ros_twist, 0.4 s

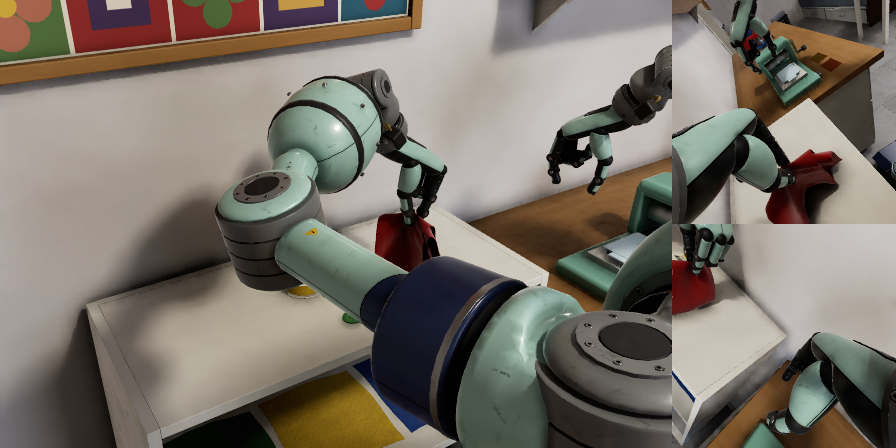R 529 -332 129, -1 0 -100, 96 29 -1, 28, tips 15 17 124, 15 76 126, 6 44 74, -10 41 66. L 590 -58 111, 0 7 -100, 2 100 7, 0, tips 15 -38 125, 16 -52 126, 6 -45 63, -10 -43 55. Camera -82 498 566, 75 -46 -48, -52 -85 0

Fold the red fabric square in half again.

right_twist: {linear: {x: 0.000, y: 0.000, z: 0.000}, angular: {x: 0.00, y: 0.00, z: 0.00}}
right_gripper: {position: 0.028}
right_thumb: {thumb_x: 0.000, thumb_y: 0.000, thumb_z: 0.000}
right_index: {index_x: 0.000, index_y: 0.000, index_z: 0.000}
right_middle: {middle_x: 0.000, middle_y: 0.000, middle_z: 0.000}
right_ring: {ring_x: 0.000, ring_y: 0.000, ring_z: 0.000}
left_twist: {linear: {x: -0.014, y: 0.051, z: -0.004}, angular: {x: -0.10, y: 0.02, z: 0.00}}
left_gripper: {position: 0.000}
left_thumb: {thumb_x: 0.000, thumb_y: 0.000, thumb_z: 0.000}
left_index: {index_x: 0.000, index_y: 0.000, index_z: 0.000}
left_middle: {middle_x: 0.000, middle_y: 0.000, middle_z: 0.000}
left_ring: {ring_x: 0.000, ring_y: 0.000, ring_z: 0.000}
